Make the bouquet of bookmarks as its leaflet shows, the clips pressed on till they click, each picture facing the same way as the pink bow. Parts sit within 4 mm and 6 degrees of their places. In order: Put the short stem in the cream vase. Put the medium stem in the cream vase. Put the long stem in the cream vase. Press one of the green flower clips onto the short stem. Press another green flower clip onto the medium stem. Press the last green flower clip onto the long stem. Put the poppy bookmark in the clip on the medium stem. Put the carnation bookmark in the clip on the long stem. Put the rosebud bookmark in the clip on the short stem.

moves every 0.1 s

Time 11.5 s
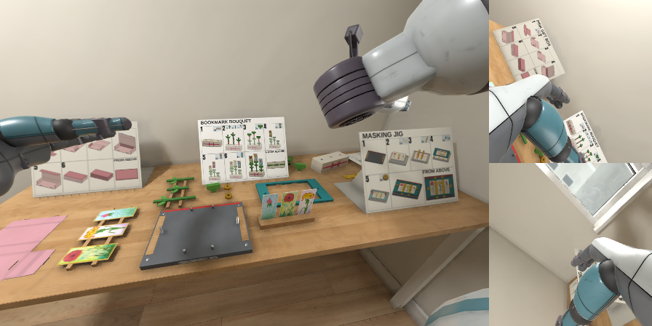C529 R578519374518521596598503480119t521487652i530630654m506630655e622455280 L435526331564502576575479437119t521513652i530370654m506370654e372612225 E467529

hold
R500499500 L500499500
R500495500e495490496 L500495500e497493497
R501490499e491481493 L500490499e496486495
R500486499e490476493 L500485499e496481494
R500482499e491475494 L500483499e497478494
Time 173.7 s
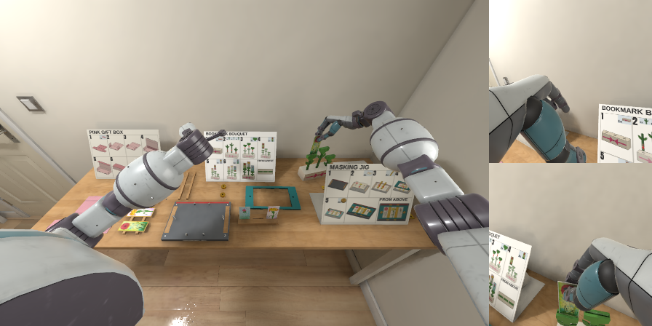C542 R595621433451587498482492598000t521550653i530565655m505566654e616589298 L447609405500583555564543436052t521491653i521393655m509446593e373623304 E519542

R500501500501500501500
R500501500502499503500
R500501499502499503500
R500501500501499502500
R500503500
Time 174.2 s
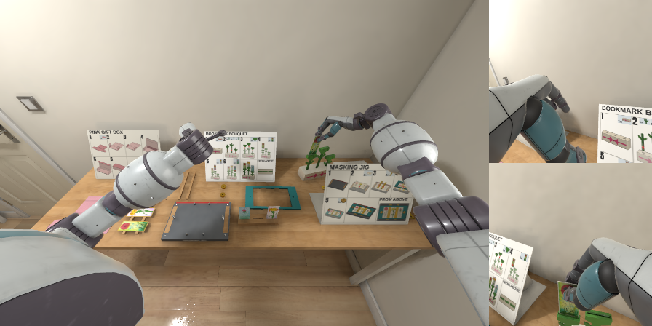C542 R595621433448586500481489598000t521550653i530565655m505566654e615591297 L447609405500583555564543436052t521491653i521393655m509446593e373623304 E519542

R500505500
R500507500
R500506500
R500506500
R500506500
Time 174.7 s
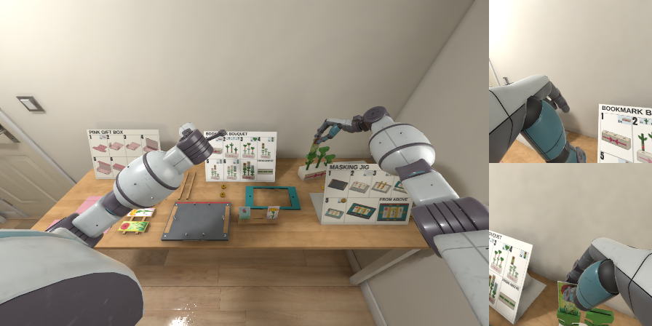C542 R595624433448586500481489598000t521550653i530565655m505566654e615592298 L447609405500583555564543436052t521491653i521393655m509446593e373623304 E519542

R500507500
R500507500
R500506500
hold
R500504500
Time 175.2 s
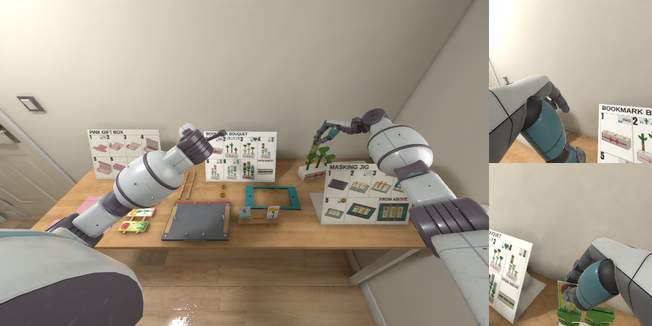C542 R595626433448586500481489598000t521550653i530565655m505566654e614592298 L447609405500583555564543436052t521491653i521393655m509446593e373623305 E519542

hold
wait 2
Lt500503501i501495501m500499508
Lt500511501i504488501m498489533
Lt500518499i507485500m497458555
Lt500518498i507487499m497430549
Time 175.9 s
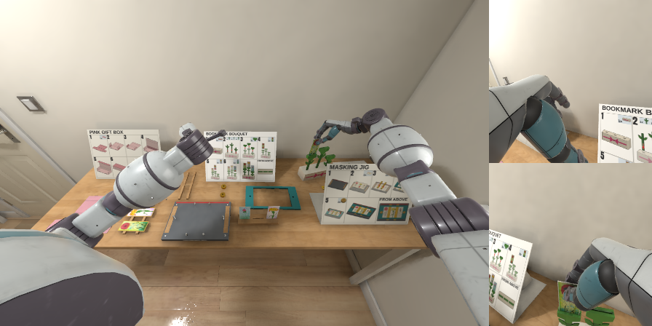C542 R595626433448586500481489598000t521550653i530565655m505566654e614592298 L447609405500583555564543436075t521502654i525381656m506434629e373623305 E519542

Li505489498m499438525
Lm501468504
Lm501487499
hold
hold
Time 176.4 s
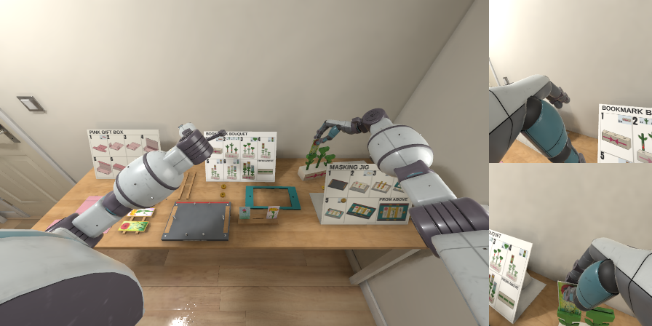C542 R595626433448586500481489598000t521550653i530565655m505566654e614592298 L447609405500583555564543436119t521514652i530370654m506370654e373623305 E519542

Lm500499500
R500501501
hold
hold
R500501500
hold
R500500500
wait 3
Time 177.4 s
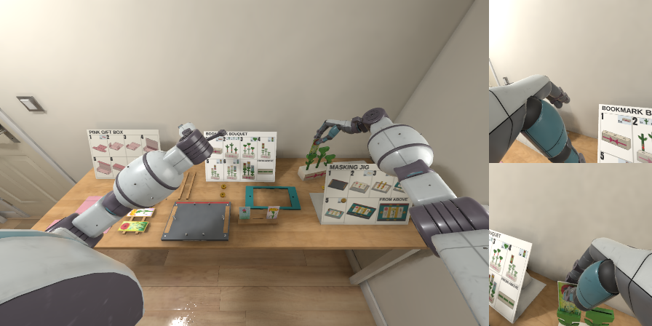C542 R595626433448586499481489598000t521550653i530565655m505566654e614592298 L447609405500583555564543436119t521514652i530370654m506370654e373623304 E519542

Rt503522491i499483493m501493497
Rt501505498i500496498m500498499
Rt500499500i500501500m500501500
hold
Ri500501500m500501500
Rt500500499m500501500
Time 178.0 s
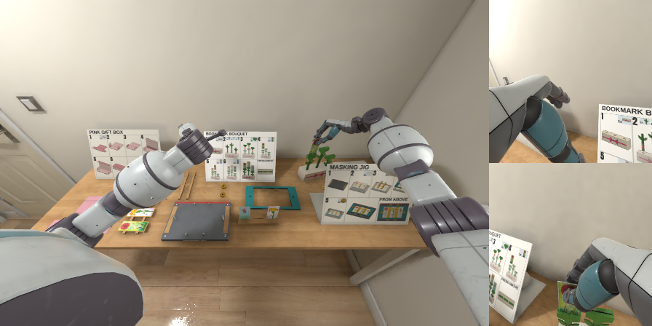C542 R595626433448586500481489598000t521548653i530567655m505568654e614592298 L447609405500583555564543436119t521514652i530370654m506370654e373623304 E519542

Rt500497500i500503500m500504500
Rt500492500i500510500m500508500
Rt500489500i500512499m500510500
Rt500489500i500511499m500509500
Rt500494500i500506500m500506500
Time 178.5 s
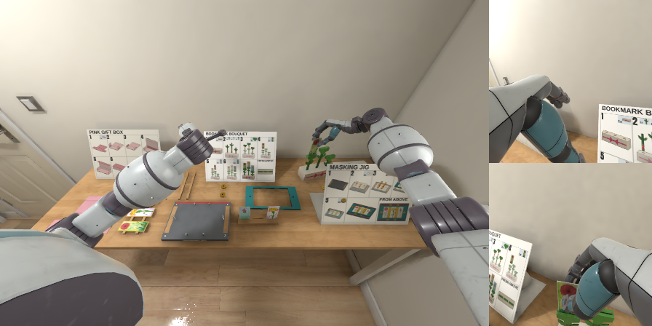C542 R595626433448586500481489598024t521536653i530580654m505579654e614592298 L447609405500583555564543436119t521514652i530370654m506370654e373623304 E519542

hold
R501499500 L505503496499502499500t500494501i500502500m500503500
R502495500 L519511486497507498500t500490501i500506501m500507500
R505488500 L533518476496511496500t500488501i500508501m500509500e503510490
R509477500 L540522471495513495500t500489500i500509500m500510500e503512489
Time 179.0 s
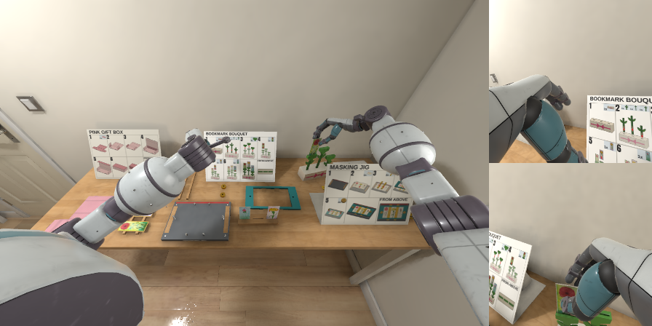C542 R596623433448586499481489598027t521535653i530581655m505581654e614591298 L457614398509585551558538428104t522502653i530378655m506378654e374625302 E519542

R512465501 L540521471495514495500t500489500i500510500m500510500e504511489
R513456502 L540523471494514495500t500489500i500510500m500511500e504512489
R517455499 L540522472494514495500t500489500i500510500m500511500e505511489
R531468491500501498500 L540523472494514495500t500489500i500511500m500511500e505511489
R544484484500502496500 L540523472494514495500t500489500i500511500m500511500e505512489
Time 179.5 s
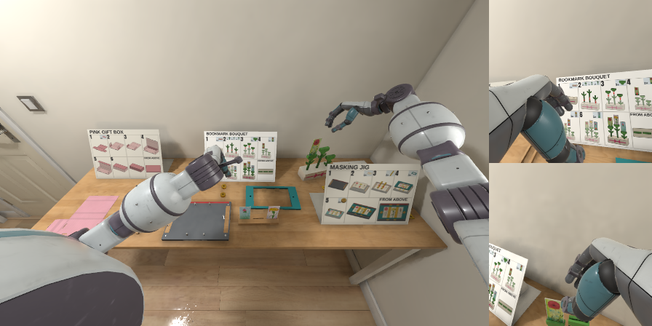C542 R608603432450587500482489598026t521535653i530581655m505581654e619580299 L479626382527588538540526412070t522485653i530395655m506395654e377631297 E519542

R550496479500504492500 L541523471494514495500t500490500i500511500m500511500e506513490
R550496479500505488500 L542522471495514494500t500491500i500510500m500511500e507512491
R549494480501506486500 L540521473495514494500t500492500i500510500m500511500e507510491
R547497480500506486500 L539524473494514494500t500492500i500511500m500511500e508510491
R547498480500505486500 L539524473494514495500t500491500i500511500m500511500e508510492
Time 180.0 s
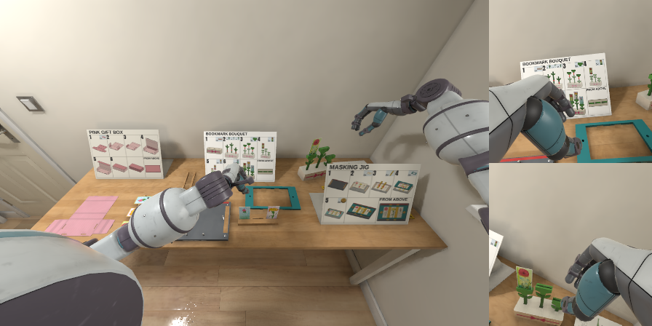C542 R634602421471595504489492599026t521535653i530581655m505581654e632578287 L501638366543588521519514403039t521471653i530412655m506413654e381638292 E519542

R548500480500505486500 L538527474495513495500t500497500i500503500m500501500e508510491
R549500480500506486500 L535531476495512495500t500502500i500501500m499500500
R549500480500506486500 L528530481496510496500t499500500i500502500m500502500
R547499480501506486500 L515518490t500498500i500502500m500502500
R541499482501505487500 L504506497499502499500t501484497i500510498m500504499
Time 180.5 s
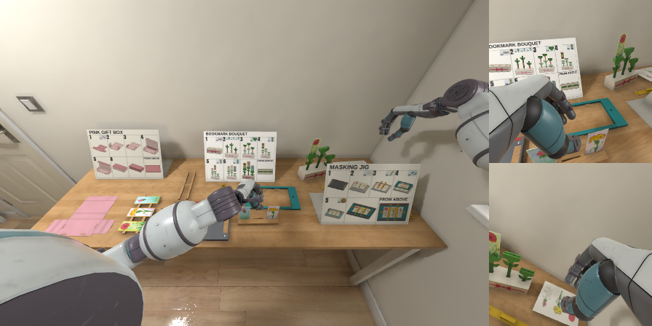C542 R661602410496600507498493600026t521535653i530581655m505581654e642575275 L515650356550586508503507400031t521468653i530417655m506416654e385643287 E519542

R524500489 Lt500498500i500502500m500501500
Lt500497500i500502500m500501500
Lt501488497i500508498m500505499
Lt500502500i500499500m500501500
Li500496501
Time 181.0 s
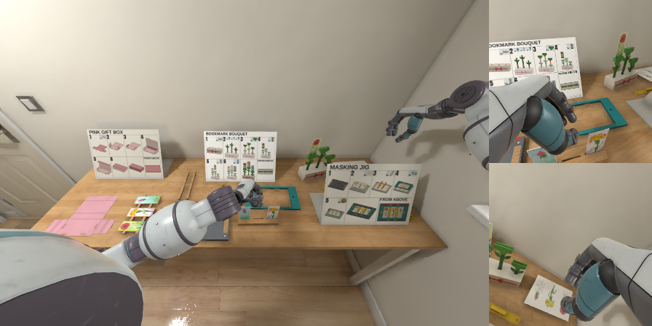C542 R665602408500600507499493600026t521535653i530581655m505581654e644575272 L515650356550586507503506400017t522459652i530423654m506420654e384642287 E519542

Lt499509502
R501500499
L501500500
R500500500
hold
hold
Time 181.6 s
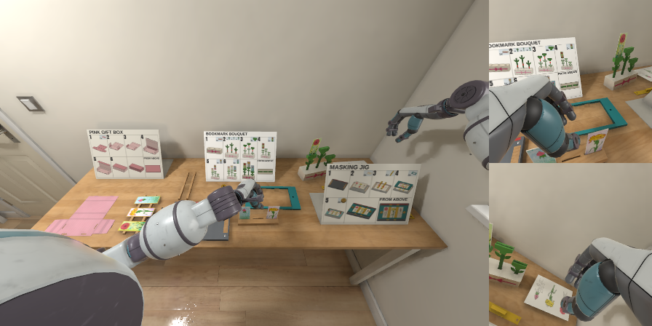C542 R665602408500600507499493600026t521535653i530581655m505581654e644575272 L515650356550586507503506400026t521465653i530419655m506419654e385642288 E519542

L520502498501500500500
L539505497502500500500
L539513498e538520503
L526520500501499501500e522512498
L513523500e510508494
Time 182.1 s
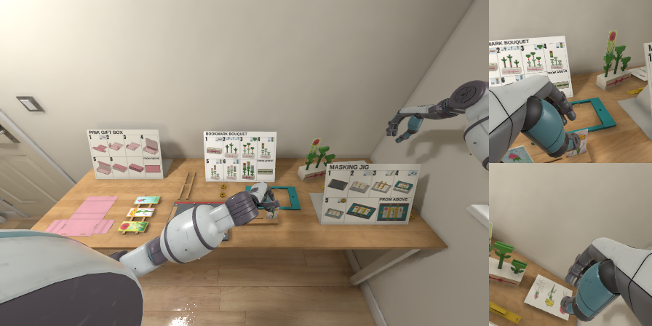C542 R665602408500600507499493600026t521535653i530581655m505581654e644575272 L527654356550586509503508400026t521465653i530419655m506419654e398650288 E519542

R498497500500500499500 L506521499e503505492
L501519499
L502514500
L503510501
L502509501
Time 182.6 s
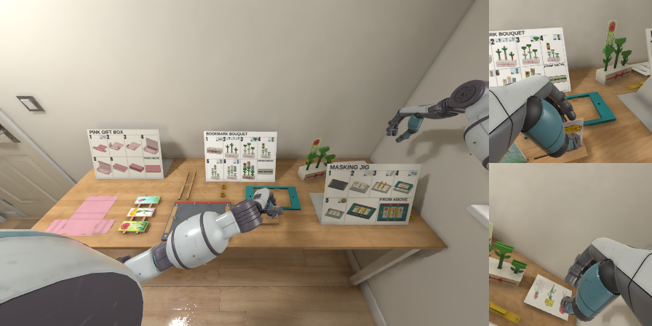C542 R665602408501600507499493600026t521535653i530581655m505581654e645575272 L531664356550586509504508400026t521465653i530419655m506419654e400652285 E519542

L501505500
hold
hold
Lt500498500i500502500m500501500
Lt500494500i500505500m500504500
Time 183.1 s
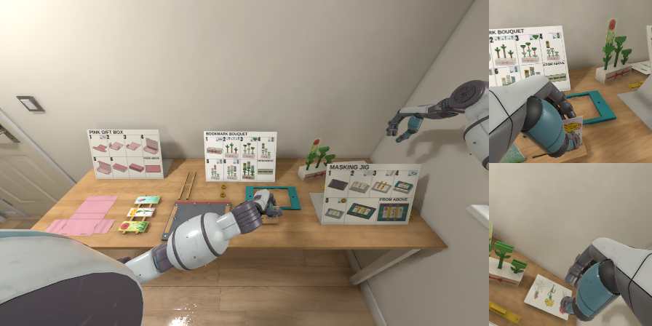C542 R665602408501600507499493600026t521535653i530581655m505581654e645575272 L531665356550586509504508400026t521465653i530419655m506419654e400652285 E519542

Li500505500
R500500500 Lt500495500i500506500m500504500
Lt500496500i500506500m500504500
Lt500496500i500506500m500504500
Lt500496500i500506500m500504500
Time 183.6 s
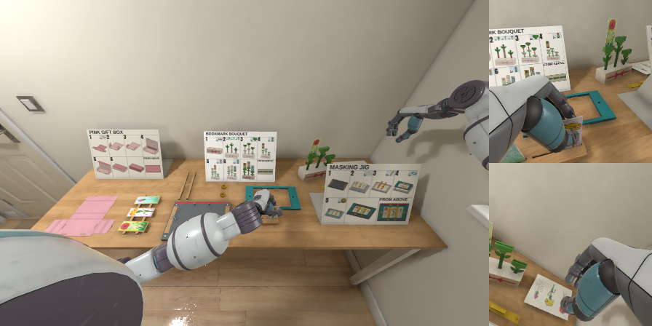C542 R665602408501600507499493600026t521535653i530581655m505581654e645575272 L531665356550586509504508400012t521458653i530427655m506425654e400652285 E519542

Lt500496500i500506500m500504500
Lt500496500i500506499m500504500
Lt500496500m500504500
L500499500i500501500m500504500
L500496500t500501500m500504500
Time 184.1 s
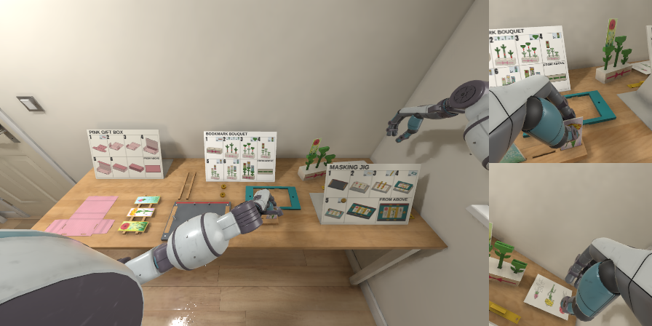C542 R665602408501600507499493600026t521535653i530581655m505581654e645575272 L531665356550586509504508400000t521453654i530434655m506432654e400652285 E519542

L500492500t500498499i500502499m500499500
L500488500t501485495i499510496m500503498
L500484499t503471488i499518492m500507496
L500482499t505464483i499524489m501511495
L501481499e501497509
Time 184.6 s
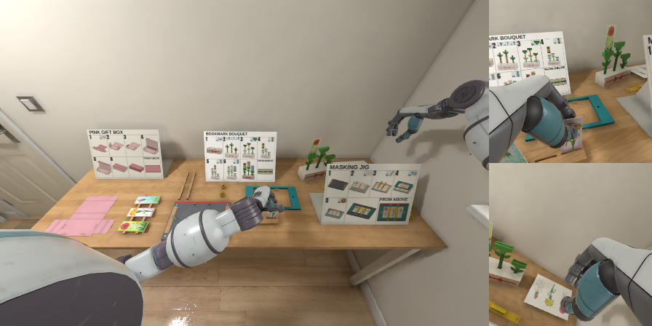C542 R665602408501600507499493600026t521535653i530581655m505581654e645575272 L531658355550586509504509400000t521450653i530435654m506433654e401651287 E519542

L500487500m501510495e500497507
Li500523488e499499503
hold
hold
hold
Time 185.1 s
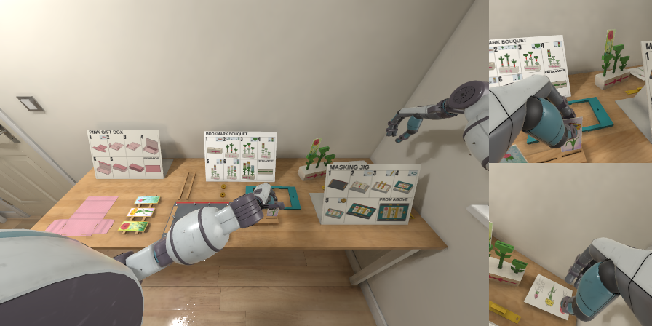C542 R665602408501600507499493600026t521535653i530581655m505581654e644575272 L531655355550586509504509400000t521450652i530436654m506433654e401651289 E519542

hold
L504478503
L507454508500498500500e522497525
L510442512e531495534
L511445513500497500500e534493536
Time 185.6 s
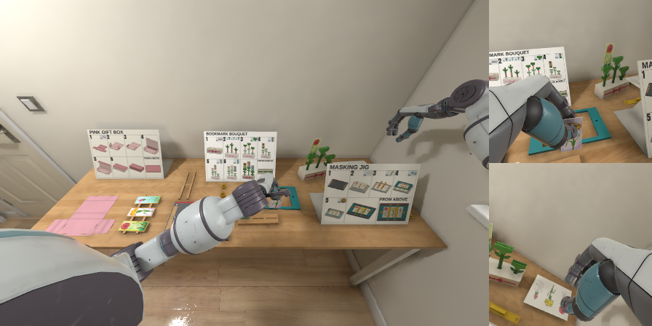C542 R665601408501600507499493600026t521535653i530581655m505581654e645575272 L533640359550586511506509401000t521450652i530436654m506433654e409650297 E519542

L513446513500497500500e538492538
L513444515500497500500e541488539
L512445515500497500500e542484539
L513446515500497500500e542480539
L515447518500497501500
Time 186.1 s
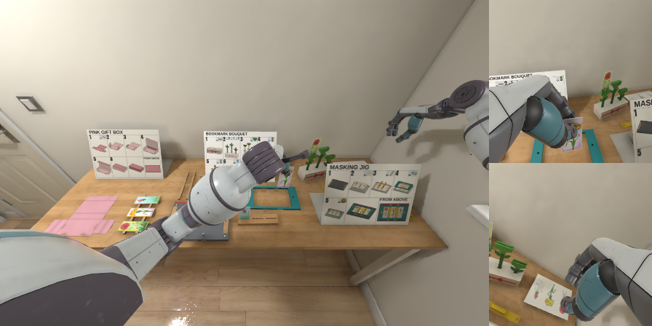C542 R665602408501600507499493600026t521535653i530581655m505581654e645575272 L539614365550586513511509401000t521450652i530436654m506433654e429643316 E519542

L518448521500498500500
L522453525500497500500
L525458528500497500500e541469532
L528463533500497500500e538467529
L531468536500497500500e527462531
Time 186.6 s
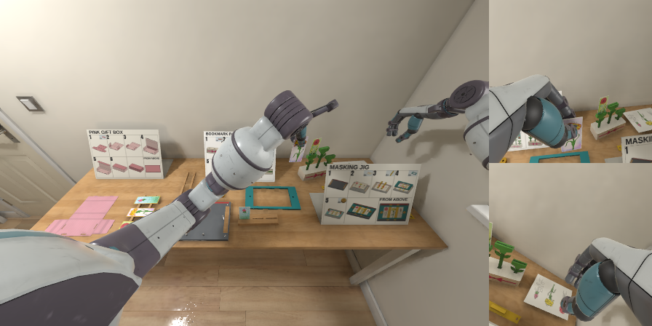C542 R665602408501600507499493600026t521535653i530581655m505581654e644575272 L551587380548586515516508402000t521450652i530436654m506433654e452628334 E519542

L534476538501497500500e520460530
L535482541501497499500e514459528
L536489542500497499500t506467484i498523489m500511494e512460525
L537492543501497499500e510458523
L538497543501497499500e510458521
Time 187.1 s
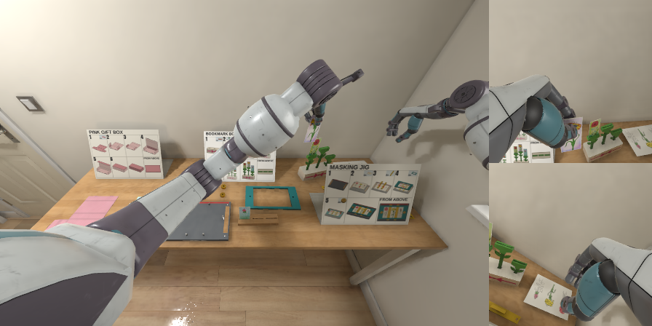C542 R665602408501600507499493600026t521535653i530581655m505581654e645575271 L570579401547587517521508403000t521450652i530435654m505433653e461605349 E519542

L537499544501497499500e514461516
L537501544501497499500e524470509
L538500543501497498500e532477503
L538502543501497498500e537479499
L538501543501497499500e539476498
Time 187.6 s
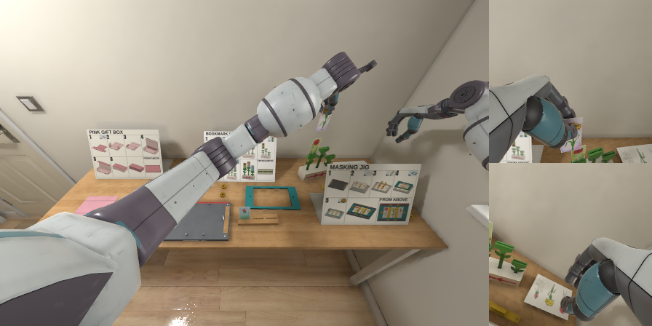C542 R665602408501600507499493600026t521535653i530581655m505581654e645575272 L590578424546587519526507404000t521450652i530436654m505433653e476588353 E519542

L538501543501497499500e542472496
L538503542501497499500e543468493
L537505540502497499500e539459494
L535506538502497499500e538451493
L525516530502496499500e531462492
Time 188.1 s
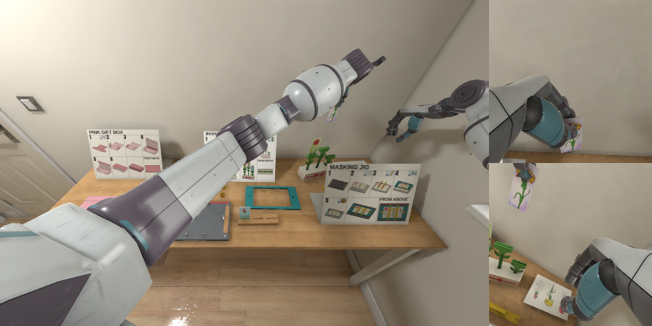C542 R665601408501600507499493600026t521535653i530581655m505581654e644575271 L609579444545587521530507405000t521450652i530435654m505433653e498566350 E519542

L516528518502496499500e520481493
L500535500502497499500e490503505
L484538483501497499500e460519517
L476545477500497499500e454529517
L481552479e467533508
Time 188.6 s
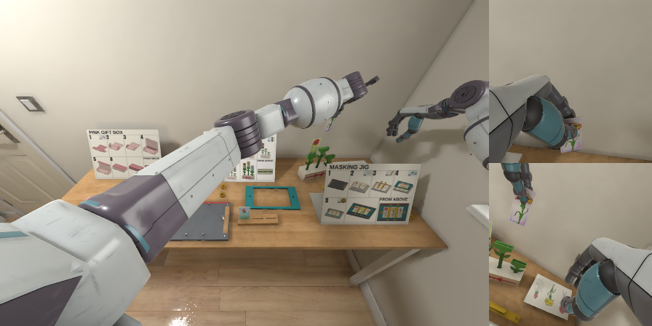C542 R665602408501600507499493600026t521535653i530581655m505581654e645575271 L609596444544586525537509407000t521450652i530435654m505433653e492567353 E519542

L490540487
L498520494499500500500
hold
hold
hold
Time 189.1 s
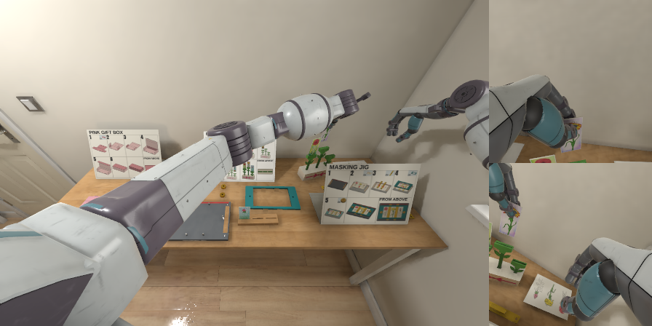C542 R665602408501600507499493600026t521535653i530581655m505581654e644575272 L607607441545586525537508407000t521450652i530435654m505433653e487574354 E519542

hold
L499501501
L499501501
L499501501
hold
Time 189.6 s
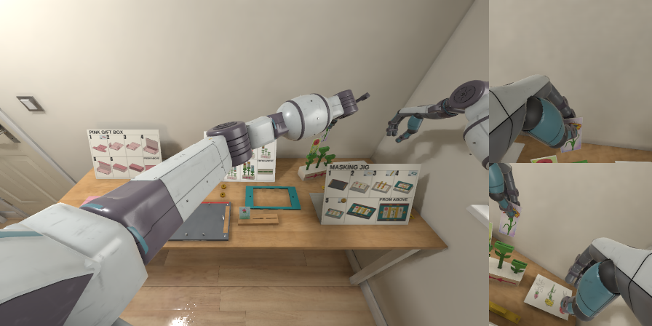C542 R665602408501600507499493600026t521535653i530581655m505581654e644575272 L606607441545586525537508407000t521450652i530435654m505433653e487574354 E519542

hold
hold
L505506494t506467485i498524488m502511494
L509512489499500501500
L511514488
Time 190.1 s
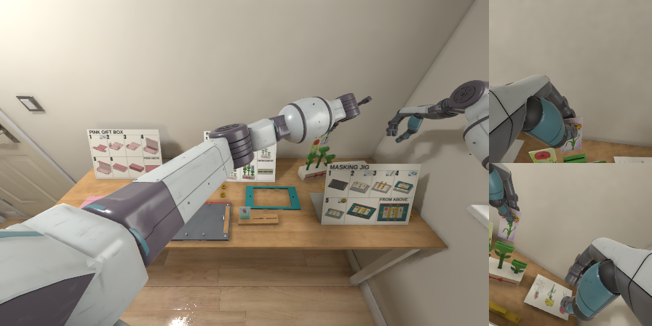C542 R665602408501600507499493600026t521535653i530581655m505581654e645575272 L609610438544586524537507407000t521450653i530436654m506433653e489575353 E519542

L508510492
L504506495
hold
L499500500
hold
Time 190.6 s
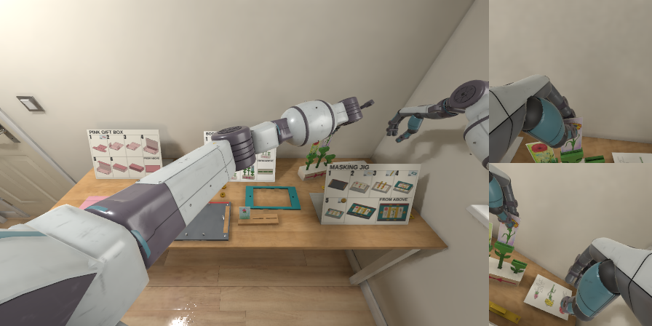C542 R665602408501600507499493600026t521535653i530581655m505581654e645575272 L610612437544586524537507407000t521450653i530436654m506433653e490577352 E519542

hold
hold
L501500500
L502500499
hold
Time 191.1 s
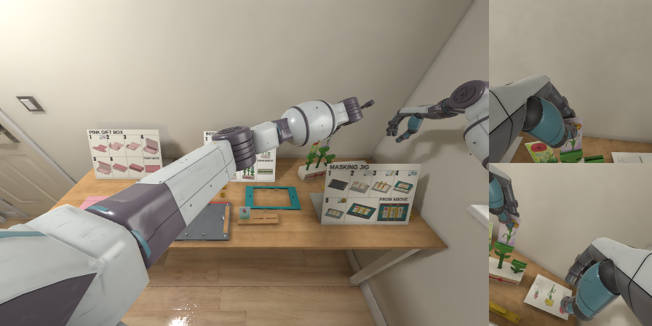C542 R665602408501600507499493600026t521535653i530581655m505581654e645575272 L611612436544587524537507407000t521450653i530436654m506433653e490577352 E519542

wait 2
L500501500
L500503500499501499500
L499505501
L499506501
L500505500
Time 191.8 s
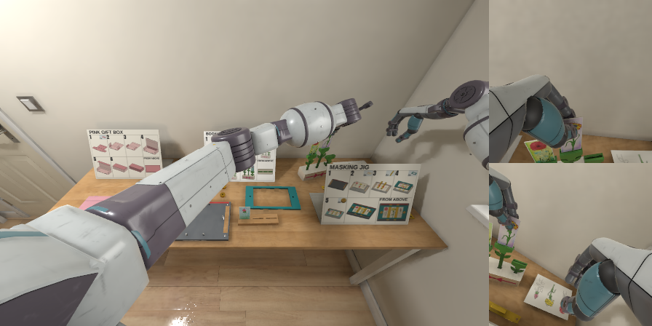C542 R665602408501600507499493600026t521535653i530581655m505581654e645575272 L610614437545586523536506407000t521450653i530436654m506433653e490578352 E519542

L500505500
L500506500
L500506500
L500506500
L500506500
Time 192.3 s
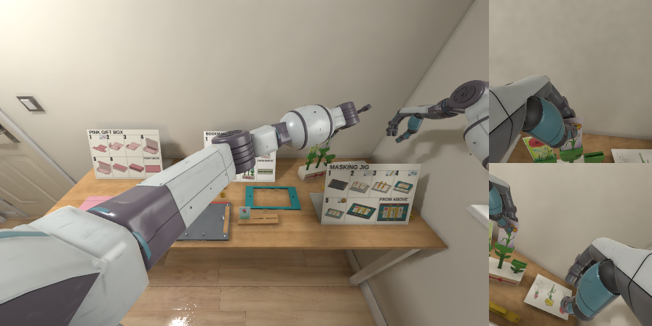C542 R665602408501600507499493600026t521535653i530581655m505581654e645575272 L610617437545586523536506407000t521450653i530436654m506433653e490579351 E519542

L500507500e500499500
L500507500e500499500
Le501501500
L500505500
R501500501 L500500501
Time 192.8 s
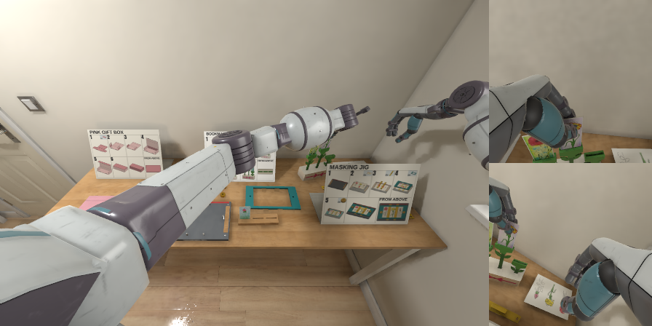C542 R665602408501600507499493600026t521535653i530581655m505581654e645575272 L611619437545586523536506407000t522450653i530436654m506433653e490580352 E519542

hold
hold
hold
hold
hold
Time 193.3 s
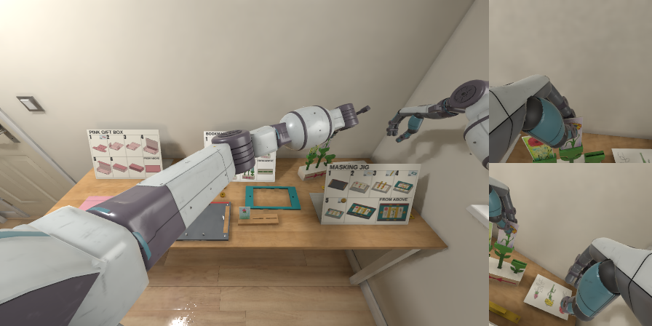C542 R665601408501600507499493600026t521535653i530581655m505581654e645575272 L610618437545586523536506407000t521450653i530436654m506433653e490579351 E519542

L501501500
L501503500
L500504500
L500506500t506468485i498525487
L500500501
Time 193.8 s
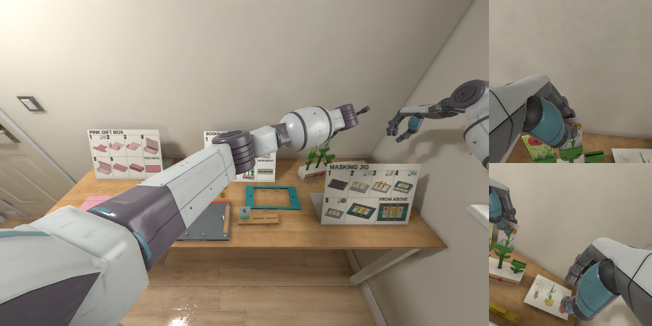C542 R665601408501600507499493600026t521535653i530581655m505581654e645575272 L611619437545586523536506407000t522450653i530436654m506433653e490580351 E519542

hold
R501500501
hold
hold
hold
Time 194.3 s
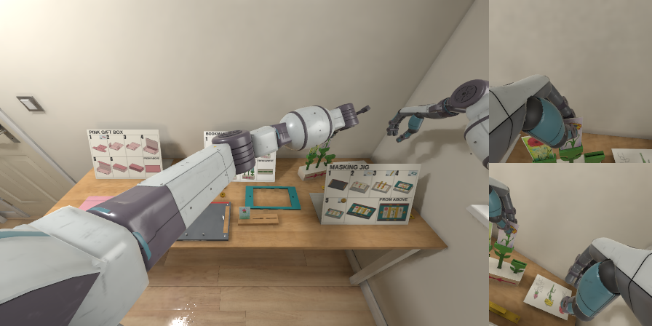C542 R665601408501600507499493600026t521535653i530581655m505581654e645575272 L610618437545586523536506407000t521450653i530436654m506433653e490579351 E519542

Lt503483494i499513495m500506497
Lt501500500i500501500m500501500
Lt500501500i500499500m500499500
hold
Lt500500499i500499499m500499499
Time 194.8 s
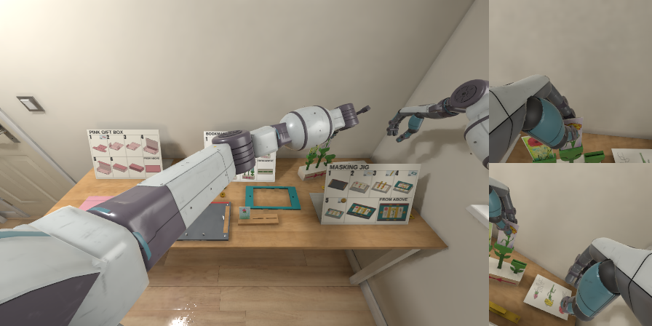C542 R665601408501600507499493600026t521535653i530581655m505581654e645575272 L611618437545586523536506407000t521453653i530434655m506432654e490579351 E519542

Lm500499500
Lt500504500i500495500m500495500
Lt500509500i500488500m500491501
Lt500512501i500486500m500488501
hold
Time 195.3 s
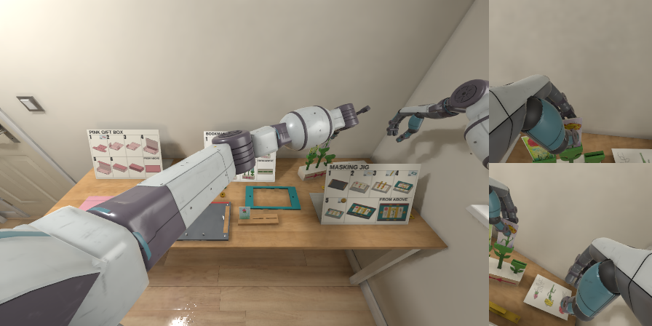C542 R665601408501600507499493600026t521535653i530581655m505581654e645575272 L611618437545586523536506407018t521461653i530423654m506423654e490580351 E519542

Li500496500m500496500
hold
R488500496 L498497499
R467500489 L496491499
R451500483 L491481499
